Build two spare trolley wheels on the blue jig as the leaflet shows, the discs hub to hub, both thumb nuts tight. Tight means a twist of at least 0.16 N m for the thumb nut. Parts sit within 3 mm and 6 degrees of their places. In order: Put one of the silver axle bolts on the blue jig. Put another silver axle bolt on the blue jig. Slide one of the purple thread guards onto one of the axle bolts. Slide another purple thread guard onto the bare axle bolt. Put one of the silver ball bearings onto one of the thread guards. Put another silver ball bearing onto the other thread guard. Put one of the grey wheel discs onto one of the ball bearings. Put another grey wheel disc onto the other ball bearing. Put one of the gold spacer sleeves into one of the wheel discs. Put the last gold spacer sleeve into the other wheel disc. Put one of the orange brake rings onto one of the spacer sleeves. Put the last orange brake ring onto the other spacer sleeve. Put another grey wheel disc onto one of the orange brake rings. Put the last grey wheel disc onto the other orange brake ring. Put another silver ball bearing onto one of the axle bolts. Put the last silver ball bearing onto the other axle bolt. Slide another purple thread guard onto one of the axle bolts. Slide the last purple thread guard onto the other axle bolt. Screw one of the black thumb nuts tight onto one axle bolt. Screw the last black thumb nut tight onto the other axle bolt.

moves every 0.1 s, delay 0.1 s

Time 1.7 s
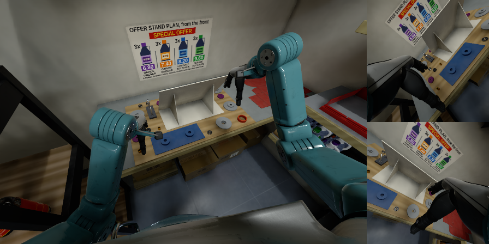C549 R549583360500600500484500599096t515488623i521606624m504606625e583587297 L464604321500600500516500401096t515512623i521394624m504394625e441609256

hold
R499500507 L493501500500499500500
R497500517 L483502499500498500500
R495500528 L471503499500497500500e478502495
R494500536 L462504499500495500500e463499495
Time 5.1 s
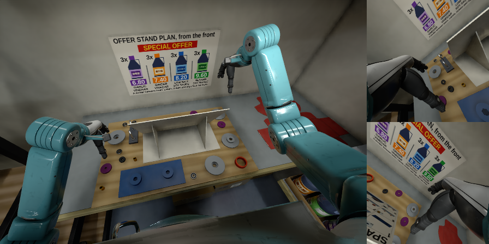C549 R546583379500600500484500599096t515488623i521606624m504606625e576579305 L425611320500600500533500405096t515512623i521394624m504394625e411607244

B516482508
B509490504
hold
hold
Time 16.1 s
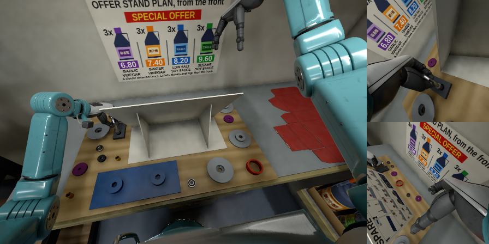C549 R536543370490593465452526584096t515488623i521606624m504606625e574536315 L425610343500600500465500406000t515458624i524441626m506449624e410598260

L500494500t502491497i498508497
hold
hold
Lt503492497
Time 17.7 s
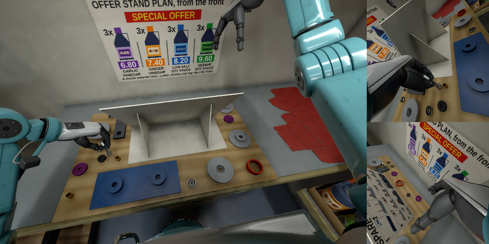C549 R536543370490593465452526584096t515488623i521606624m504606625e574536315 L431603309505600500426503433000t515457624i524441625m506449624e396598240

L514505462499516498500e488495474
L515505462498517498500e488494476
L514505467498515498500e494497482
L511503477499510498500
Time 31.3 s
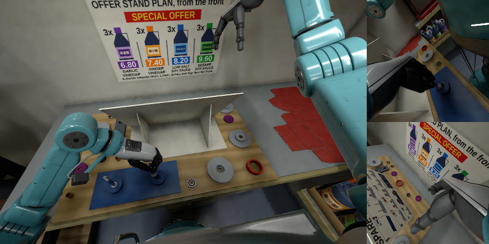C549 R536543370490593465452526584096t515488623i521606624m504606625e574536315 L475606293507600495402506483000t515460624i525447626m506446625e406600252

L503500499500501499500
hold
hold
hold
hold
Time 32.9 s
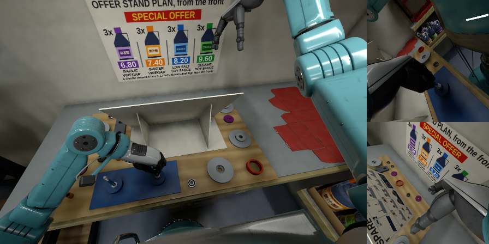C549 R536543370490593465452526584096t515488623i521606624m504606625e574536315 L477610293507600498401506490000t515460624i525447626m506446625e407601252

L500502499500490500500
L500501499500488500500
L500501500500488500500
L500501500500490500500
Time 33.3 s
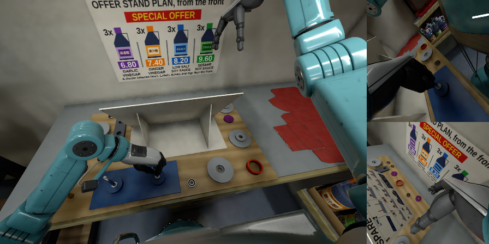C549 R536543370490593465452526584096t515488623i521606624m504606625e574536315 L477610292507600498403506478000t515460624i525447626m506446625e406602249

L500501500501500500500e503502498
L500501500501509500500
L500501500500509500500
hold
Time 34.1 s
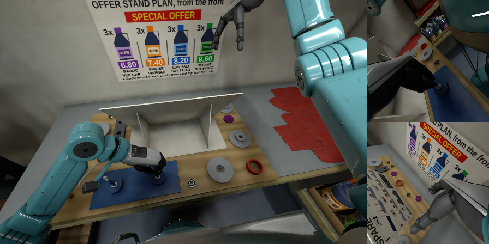C549 R536543370490593465452526584096t515488623i521606624m504606625e574536315 L477611292507600499402506480000t515460624i525447626m506446625e407602249

L500507500t500511500i500489500m500487500
Lt500520500i499482500m500482500
Lt500520501i499481500m500482501
Li499488500
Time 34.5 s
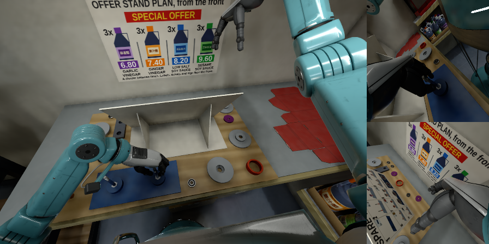C549 R536543370490593465452526584096t515488623i521606624m504606625e574536315 L477613292507600499402506480024t515472624i524434626m506432625e407603248

L500498500m500496501
L500493500
L500487500
L500480500
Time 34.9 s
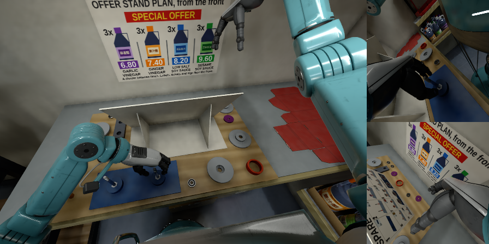C549 R536543370490593465452526584096t515488623i521606624m504606625e574536315 L477611292507600499402506480040t515481624i524426625m506426626e407602249

L500474500
L500475500
L501479500
L500488500
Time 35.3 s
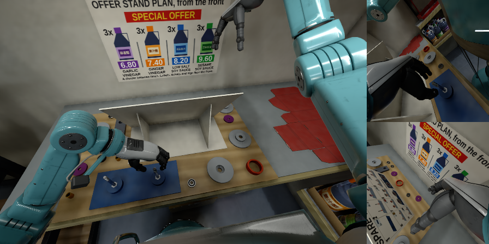C549 R536543370490593465452526584096t515488623i521606624m504606625e574536315 L477601292507600499402506480040t515481624i524426625m506426626e407600255

hold
hold
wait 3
Lt500503501i500496501m500504498
Lt500513502i497485502m499518487
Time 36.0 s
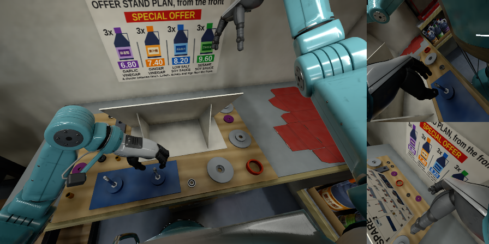C549 R536543370490593465452526584096t515488623i521606624m504606625e574536315 L477599292507600499402506480040t515481624i524426625m506426626e407598257

Lt500523500i496477500m499530467
Lt500526498i493478498m500524458
Lt500520497i494483496m501512464
Lm501502480
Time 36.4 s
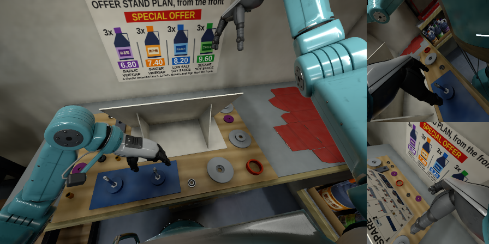C549 R536543370490593465452526584096t515488623i521606624m504606625e574536315 L477599292507600499402506480062t515505625i518401626m505456588e407598257

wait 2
Lm500500499
hold
L498500500500499500500t500497501i499503501
L488499502498496500500
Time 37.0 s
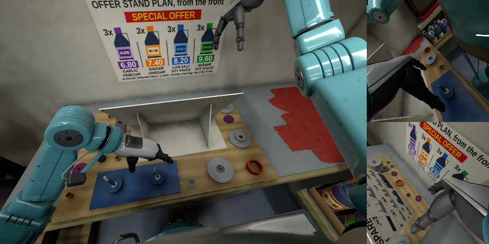C549 R536543370490593465452526584096t515488623i521606624m504606625e574536315 L477599292507600499402506480072t515512623i515395623m506456575e407598257

L474499505496493500500t500498501i500506502
L461499507494490499500t500495501e480496483
L452500508493488499500t500497501i500506502
L449501509492486498500t500493502i500509502m500500498
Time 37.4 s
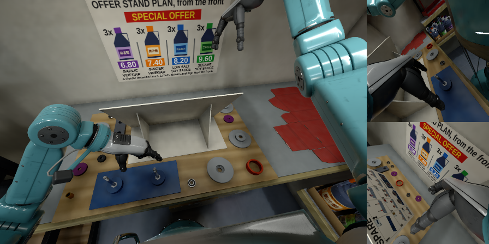C549 R536543370490593465452526584096t515488623i521606624m504606625e574536315 L467599294508600494405506470066t515509624i515400625m506456574e402597253

L449502509492486498500t500496500i500504500m500501500
L448504509493486498500t500491500
L448506508493486498500t500493498i500501498m500500501e483493478
L449508508493486497500t500493495i500506495e487494480
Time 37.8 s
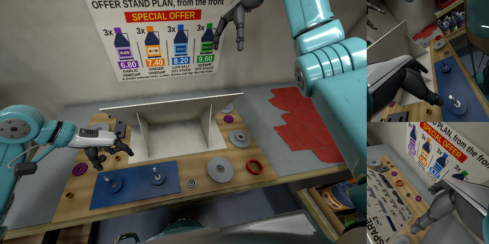C549 R536543370490593465452526584096t515488623i521606624m504606625e574536315 L445599298513598485413504451055t515501625i515406626m506457574e391593242

L449509508493487497500t500497497i500504499e488493483
L449511509493487497500t500497495i500505494e490493485
L450514508493486496500t500497500i500503500
L450517508494486496500t500495502i500506500m500500498
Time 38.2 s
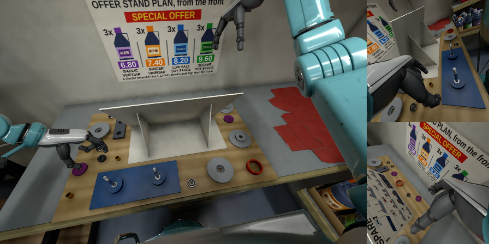C549 R536543370490593465452526584096t515488623i521606624m504606625e574536315 L424603301522595479425503434045t515494621i515412623m506456574e386591235

L451519508494486496500t500499498i500501497m501500500
L453522507495486496500t500498497i500501499m501500500
L456525506495487496500t500496497i500502500m500500499
L466523505496490496500t500501497i500498498m499500500
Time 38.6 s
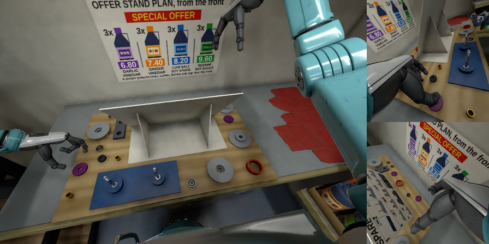C549 R536543370490593465452526584096t515488623i521606624m504606625e574536315 L403611304534591476440501420040t516491620i515416620m507456574e383589232

L478517504497493498500t500499500i500501499
L490509502499496500500t500497500i500504499m500500498
L497503501t500502499i500499499m500500501
Lt499503499
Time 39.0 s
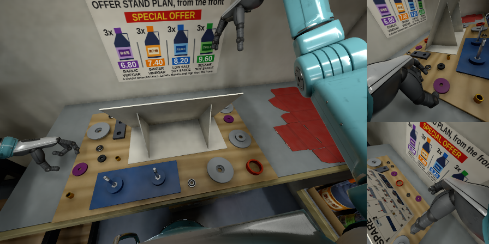C549 R536543370490593465452526584096t515488623i521606624m504606625e574536315 L393618305541588476449500414037t515489619i515417620m506456573e383588232

L501500500500500500500
Lt500502499
Lt500501500i500499500
L500500500
hold
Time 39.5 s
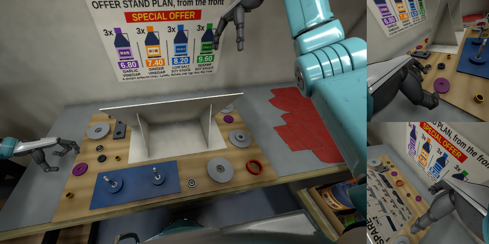C549 R536543370490593465452526584096t515488623i521606624m504606625e574536315 L393618306541588477450500414042t515492618i515415619m506456574e383588232

hold
L507504497
L513508494
L515514492
L513517493
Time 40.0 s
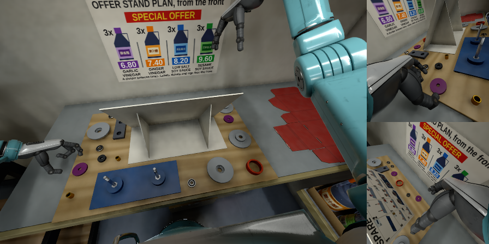C549 R536543370490593465452526584096t515488623i521606624m504606625e574536315 L396621304540588477450500414042t515492618i515415619m506456574e384590230

L509518495
L505516497
L502513498
L501510500t500498496i500502496
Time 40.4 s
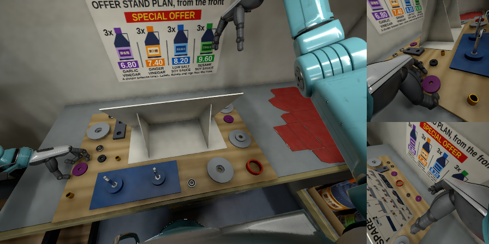C549 R536543370490593465452526584096t515488623i521606624m504606625e574536315 L400628302540588476450500414042t515492618i515415619m506456574e387593227

L502509499t500495492i500505492
L505512498
L505510499t499493493i500505493
Lt499494495i501505496
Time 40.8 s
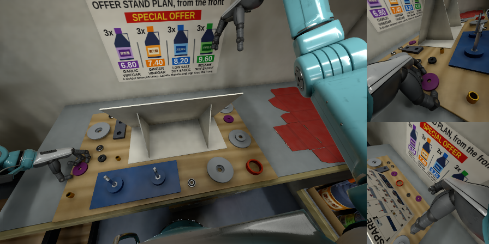C549 R536543371490593465452526584096t515488623i521606624m504606625e574536316 L400630302540588477450500414036t517489610i515419611m506456574e387594227

Lt499494497i501505498
Lt499497499i500501500
Lt499497500i500503500m500500499
Lt499493500i501507499m500500497
L500503500t499490499i501510498
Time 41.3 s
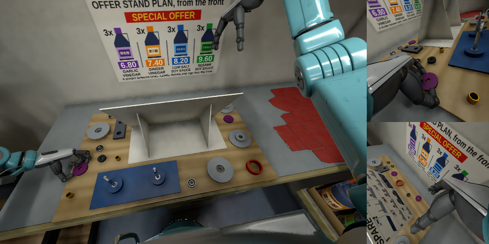C549 R536543370490593465452526584096t515488623i521606624m504606625e574536315 L401631302540588477450500414030t517484607i516422608m506456573e388594226

Lm500500497
Lt500489498i502510497m500500497
Lm500500497
Lm500500497
L500499499i501510497m500500497
L501495499
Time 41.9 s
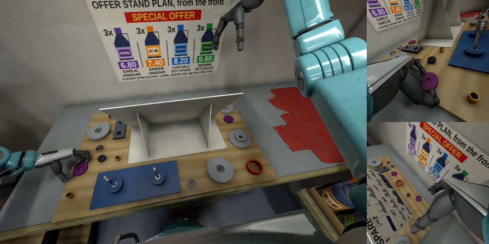C549 R536543370490593465452526584096t515488623i521606624m504606625e574536315 L401631302540588477450500414029t518483607i517423608m506456569e388594226

L500491500m500500497
L500488500
L500486500m500500497
L500487500
